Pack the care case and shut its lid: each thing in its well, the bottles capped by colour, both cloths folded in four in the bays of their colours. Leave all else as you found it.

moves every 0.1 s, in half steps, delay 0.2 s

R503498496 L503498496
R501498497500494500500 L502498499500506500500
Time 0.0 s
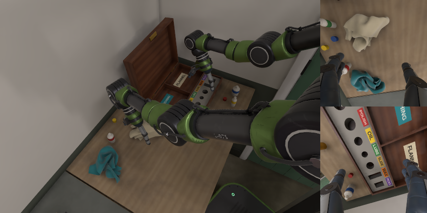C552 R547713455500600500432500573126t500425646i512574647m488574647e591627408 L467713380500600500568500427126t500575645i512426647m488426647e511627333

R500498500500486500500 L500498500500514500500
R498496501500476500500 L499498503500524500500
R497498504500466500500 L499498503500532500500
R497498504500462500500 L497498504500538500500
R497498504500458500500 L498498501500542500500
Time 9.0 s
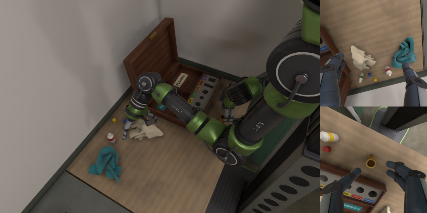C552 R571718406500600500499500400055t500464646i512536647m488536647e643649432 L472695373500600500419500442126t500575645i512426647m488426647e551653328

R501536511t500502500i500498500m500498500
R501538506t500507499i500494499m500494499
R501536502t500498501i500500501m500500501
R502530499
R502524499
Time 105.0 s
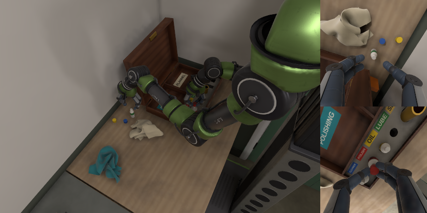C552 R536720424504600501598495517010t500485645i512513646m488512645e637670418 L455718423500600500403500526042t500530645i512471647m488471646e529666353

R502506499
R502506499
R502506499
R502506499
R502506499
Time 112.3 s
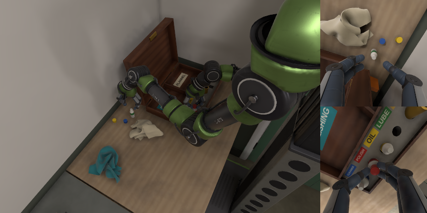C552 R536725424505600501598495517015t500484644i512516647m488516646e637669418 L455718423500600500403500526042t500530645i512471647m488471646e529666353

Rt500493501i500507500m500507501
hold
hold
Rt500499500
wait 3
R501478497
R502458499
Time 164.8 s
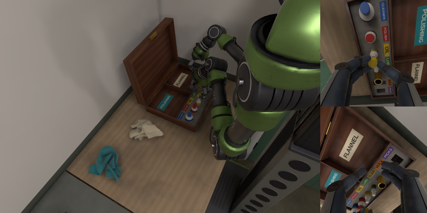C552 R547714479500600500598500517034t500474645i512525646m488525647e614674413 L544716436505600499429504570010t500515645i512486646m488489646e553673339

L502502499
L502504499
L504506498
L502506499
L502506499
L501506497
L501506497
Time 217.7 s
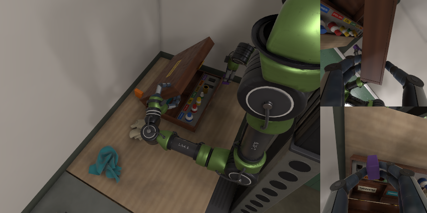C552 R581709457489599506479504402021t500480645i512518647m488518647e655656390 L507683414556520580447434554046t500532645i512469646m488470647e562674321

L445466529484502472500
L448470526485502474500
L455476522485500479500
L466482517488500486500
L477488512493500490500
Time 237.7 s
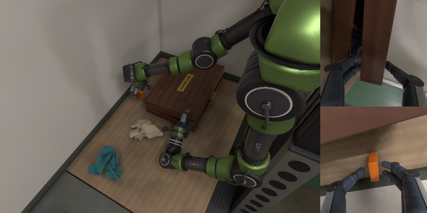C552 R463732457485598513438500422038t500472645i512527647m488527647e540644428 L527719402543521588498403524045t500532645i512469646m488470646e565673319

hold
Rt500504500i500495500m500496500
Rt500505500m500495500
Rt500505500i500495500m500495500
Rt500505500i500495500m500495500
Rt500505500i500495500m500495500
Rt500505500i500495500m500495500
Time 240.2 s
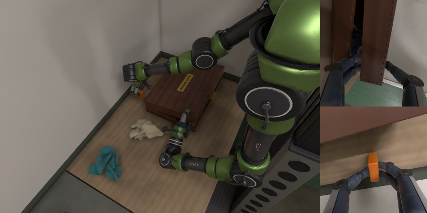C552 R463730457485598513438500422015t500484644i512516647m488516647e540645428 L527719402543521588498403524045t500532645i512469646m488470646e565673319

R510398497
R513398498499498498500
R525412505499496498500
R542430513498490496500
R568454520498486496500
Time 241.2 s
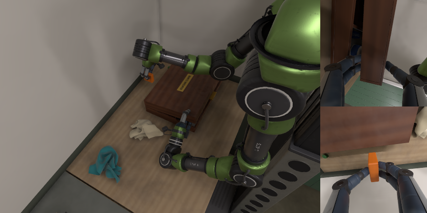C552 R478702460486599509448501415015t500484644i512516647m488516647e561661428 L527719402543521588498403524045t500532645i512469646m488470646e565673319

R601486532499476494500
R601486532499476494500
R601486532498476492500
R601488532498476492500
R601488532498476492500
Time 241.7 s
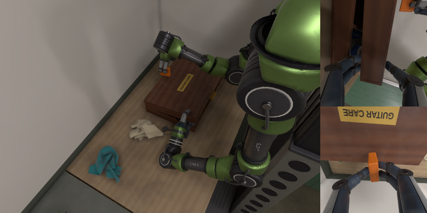C552 R502699468490599505466501406015t500484644i512516647m488516647e580669428 L527719402543521588498403524045t500532645i512469646m488470646e565673319

R602488530499476494500
R602488525499478494500
R600490517500480496500
R600492499500484496500
R600496481501488497500
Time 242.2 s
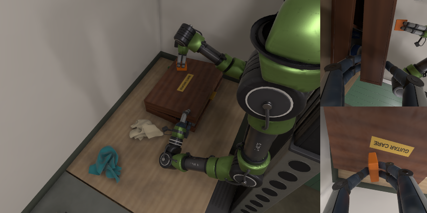C552 R522697474494600502482501402015t500484644i512516647m488516647e597673425 L527719402543521588498403524045t500532645i512469646m488470646e565673319

R601496470502490499500
R602498467502490499500
R604498466500490500500
R602498467499492498500
R601498465500492500500
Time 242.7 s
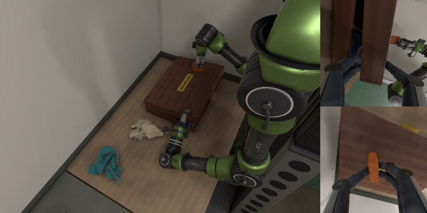C552 R544696471495600503492502400015t500484644i512516647m488516647e616674417 L527719402543521588498403524045t500532645i512469646m488470646e565673319

R599498466500492500500t500512496
R599500466
R599504466
R593516467501508502500
R581528469501516502500
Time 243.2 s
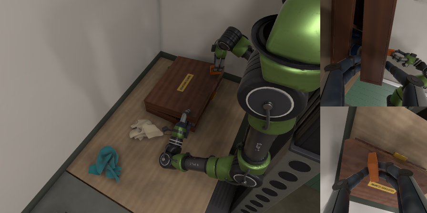C552 R568696462495600502498502400015t500484645i512516647m488516646e638667403 L527719402543521588498403524045t500532645i512469646m488470646e565673319

R559544479502522504500
R537552488502524504500
R519550497501522502500
R509540500501516502500
R505524502
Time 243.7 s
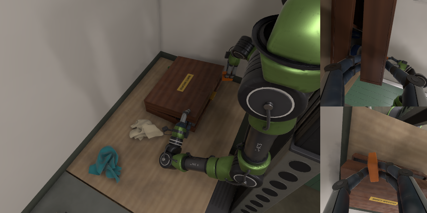C552 R582703457493600504485503401015t500484645i512515647m488516646e653657389 L527719402543521588498403524045t500532645i512469646m488470646e565673319

R503512501500504500500 L500500500
hold
hold
hold
hold
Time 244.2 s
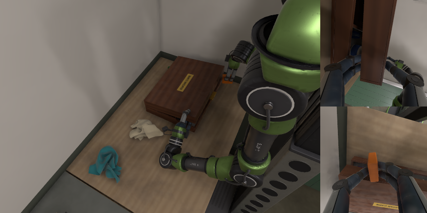C552 R583708458493600504480503402015t500484645i512515647m488516646e653656389 L527719402543521588498403524045t500532645i512469646m488470646e565673319

hold
R499500498
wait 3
L499490503496500497500
L496478504494500492500
L490460507490500485500
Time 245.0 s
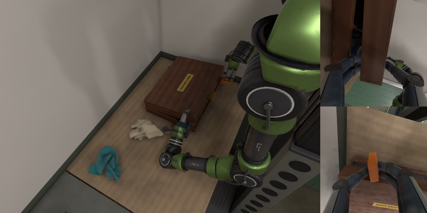C552 R582708457493600504480503402015t500484645i512515647m488516646e654656390 L527719402543521588498403524045t500532645i512469646m488470646e565673319

L485446510485500479500
L479436513483500475500
L476434514484500472500
L472434516484500472500
L470436517484500472500
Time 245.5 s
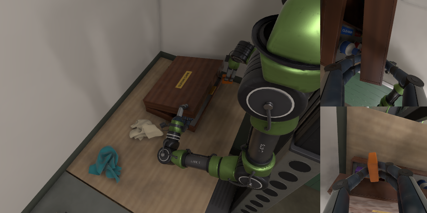C552 R582708457493600504480503402015t500484645i512515647m488515646e654656390 L524710404546522586484407532045t500532645i512469646m488470646e568673317

L467438519484500472500
L465442520484500472500
L463444521484500472500
L462446521484500472500
L458448523482500473500
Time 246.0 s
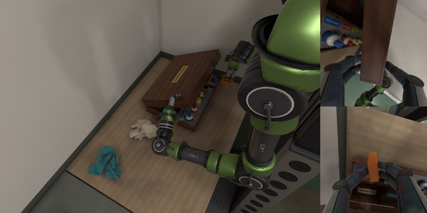C552 R582708457493600504480503402015t500484645i512515647m488516646e654656390 L518696408551521584465416543045t500532645i512469646m488470646e569672317

L454450525482500473500
L453452526484500472500
L452456524484500472500
L450458525484500472500
L446460527482500473500
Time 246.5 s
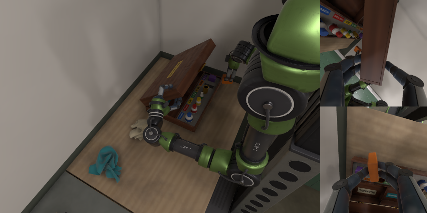C552 R582708457493600504480503402015t500484645i512515647m488516646e654656390 L509685413555520581449431552045t500532645i512469646m488470646e563673320

L445464528484500472500
L445466528484500472500
L450472525486502476500
L455478522487502479500
L466484517490502485500
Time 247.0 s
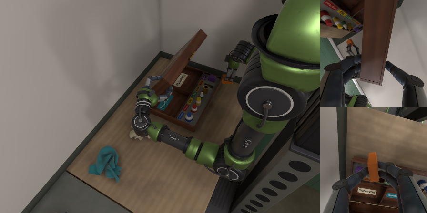C552 R582708458493600504480503402015t500484645i512515647m488516646e654656390 L499677419559518579437448558045t500532645i512469646m488470646e553674325

L476490510492500488500
L487494504
hold
hold
hold
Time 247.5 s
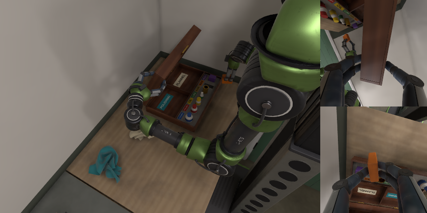C552 R582708458493600504480503402015t500484645i512515647m488515646e654656390 L491674423560516578431460561045t500532645i512469646m488470646e546674329

R487502504499506503500
R474506511499514507500
R458510519498522510500
R447512524496528511500
R439514526497530513500
R439516526497530513500
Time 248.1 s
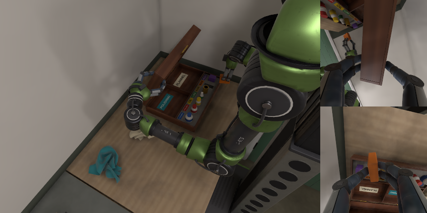C552 R579709459490599504473501404015t500484645i512515647m488515646e651659392 L491674423560516578431461561045t500532645i512469646m488470646e546674329

R445520525499526512500
R454526525498522510500
R468534521498514505500
R479538517499508503500
R488534513
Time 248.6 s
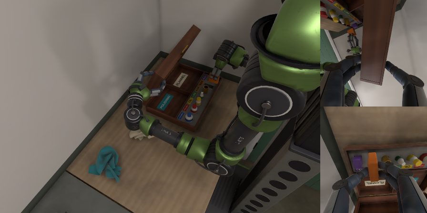C552 R566713465483598505454496411015t500484645i512515647m488515646e640666400 L491674423560516578431461561045t500532645i512469646m488470646e546674329

R493526508
R497514504
hold
hold
hold
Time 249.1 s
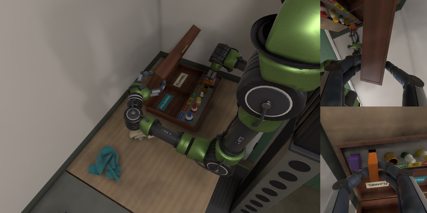C552 R563720468482598505451495413015t500484645i512515647m488515646e636668402 L491674423560516578431461561045t500532645i512469646m488470646e546674329

hold
hold
R503498496
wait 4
R501502497504500500500
R500506496508500498500
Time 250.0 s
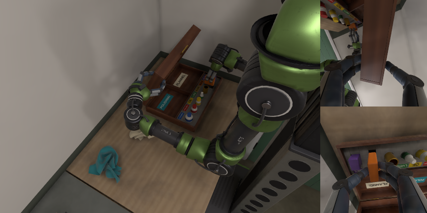C552 R563720468482598505451495413015t500484645i512515647m488515646e636668402 L491674423560516578431461561045t500532645i512469646m488470646e546674329

R502510495
R502510495
R503510496
R501510497
R501510497
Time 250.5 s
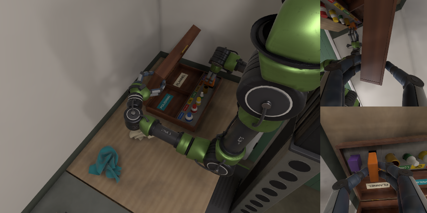C552 R563722468483598509451499413015t500484645i512515647m488515646e637668403 L491674423560516578431461561045t500532645i512469646m488470646e546674329

R501510497
R501510497
R502510499
R502510499
R502510499
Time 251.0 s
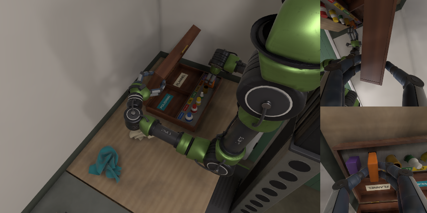C552 R563724468483598509451499413015t500484645i512515647m488515646e637668403 L491674423560516578431461561045t500532645i512469646m488470646e546674329

R501510497
R501508497
R501508497
R502510499
R502510499
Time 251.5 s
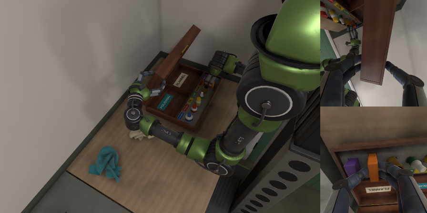C552 R563727468483598509451499413015t500484645i512515647m488515646e637668403 L491674423560516578431461561045t500532645i512469646m488470646e546674329

R502510499
R501510497
R501510497
R499510498
R499508498
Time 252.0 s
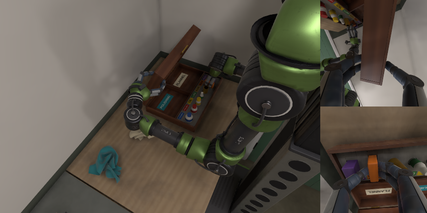C552 R563729468483598508451499413015t500484645i512515647m488515646e637668403 L491674423560516578431461561045t500532645i512469646m488470646e546674329

R501506497
R502498499 L501498497500500500500
hold
hold
hold
hold
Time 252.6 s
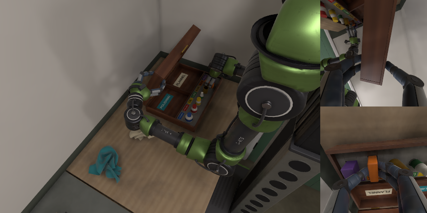C552 R563730468482598509451499413015t500483645i512515646m488515646e637668403 L491674423560516579431461561045t500532645i512469646m488470646e546674329

hold
Rt500506498i500493498m500494498 Lt500490499m500508499
Rt500501500i500499500m500499500
Rt500499500i500502500m500502500
R501500497t500498500i500503500m500503500
Rt500497500i500503500m500503500
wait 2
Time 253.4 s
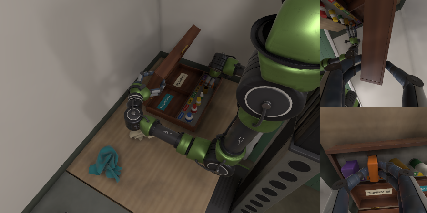C552 R563730468483598509451499413019t500481645i512517647m488517647e637668403 L491674423560516579431461561045t500532646i512469646m488471647e546674329

Rm500503500
hold
Rm500503500
Rt500500499
hold
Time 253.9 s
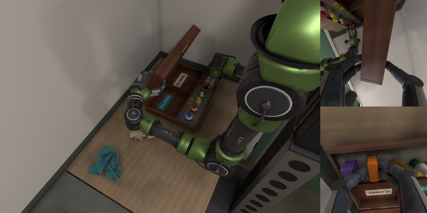C552 R563730468482598508451499413022t500479645i512519647m488519646e637668403 L491674423560516579431461561045t500532646i512469646m488471647e546674328

Rm500503500
hold
Rt500500501
hold
R501490497
R503474496m500502501
R506454495m500502501
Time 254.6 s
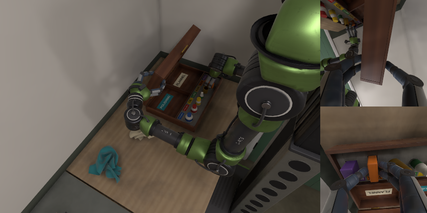C552 R563730468483598508451499413023t500480645i512519647m488519646e637668403 L491674423560516579431461561045t500532646i512469646m488471647e546674328

R513436494500498500500m500500501
R521432489501492497500m500499500
R533438481502484495500t500499500i500501500
R547450472503476492500
R558458464503472492500
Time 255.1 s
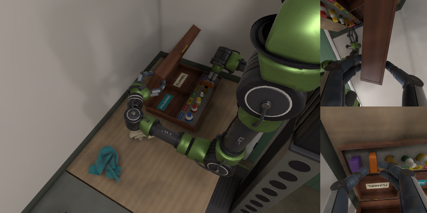C552 R565719467483598508453499412024t500480645i512519647m488521647e639667402 L491674423560516579431461561045t500532646i512469646m488471647e546674328

R560462463503470492500
R557466467503472492500
R548472471501476493500
R538480479502482495500
R524486486500488496500
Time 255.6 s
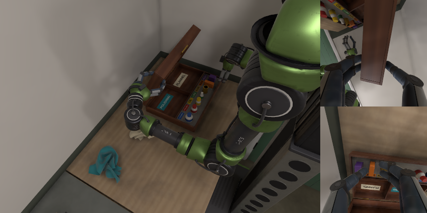C552 R577711460487599507472503404025t500479645i512520647m488521647e651660394 L491674423560516579431461561045t500532646i512469646m488471647e546674329

R513492491
hold
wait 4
R500502500
hold
hold
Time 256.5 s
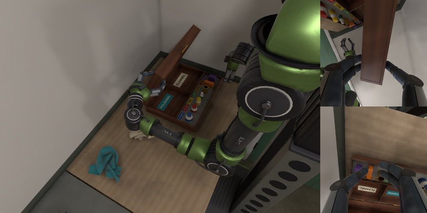C552 R581708457490599506479504402025t500479645i512520647m488521647e656656391 L491674423560516579431461561045t500532646i512469646m488471647e546674329

hold
L508502494502502504500
L517506489504502509500
L531512482508502516500
L544518476511502521500
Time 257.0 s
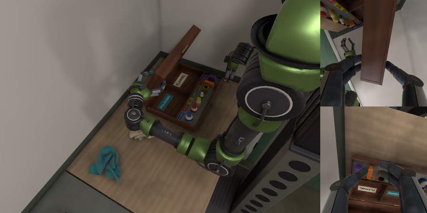C552 R581709458490599506479504402025t500479645i512520647m488521647e655656391 L491674423560516579431460560045t500532646i512469646m488471647e546674328

L551524472513502525500
L553528471513502525500
L551530472515502526500
L549532473515502526500
L547534474513502527500
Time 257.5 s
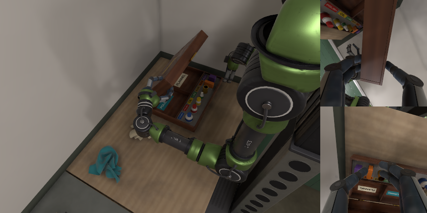C552 R581709457490599506479504402025t500479645i512520647m488521647e655656391 L501679417557519580439444556045t500532646i512469646m488471647e555674324

L547538477513502525500
L545540478513502525500
L543542479513502527500
L541544479513502527500
L539546480513502527500
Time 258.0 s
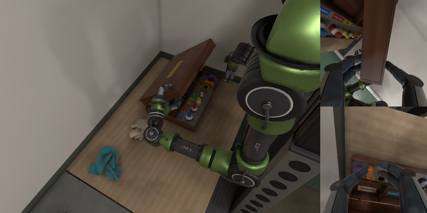C552 R581709457490599506479504402025t500479645i512520647m488521647e655656391 L510686412554520582450429550045t500532645i512469646m488471647e564673319

L538548483513502525500
L537550484513502525500
L535554485513502527500
L531554487513502527500
L530556487513502527500
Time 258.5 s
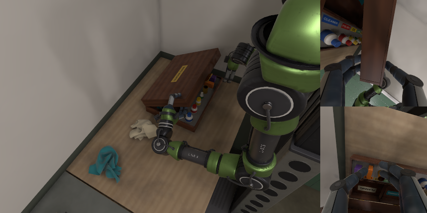C552 R581709457490599506479504402025t500479645i512520647m488521647e655656391 L519697407549521585467415541045t500532645i512469646m488471647e569672317

L528556488513502525500
L524558490511502526500
L522558491511502526500
L519554493510500524500
L513548494509500522500
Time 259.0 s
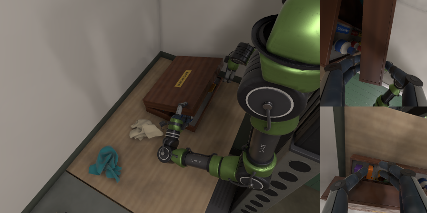C552 R581709457490599506479504402025t500479645i512520647m488521647e655656391 L524710404545521587484406531044t500531645i512469646m488471647e569672317

L509538496506502517500
L506528499504502512500
hold
hold
hold
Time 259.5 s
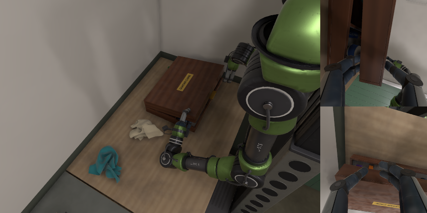C552 R581709457490599506479504402025t500479645i512520647m488521647e655656391 L527718403542520588496403524044t500531645i512469646m488471647e566673318

hold
R493482504499492498500t500497500i500503500m500502500
R484464508498486496500
R467452519500484496500m500502500 L498500501
R450456529499488494500 L498500501499500503500
R435470544
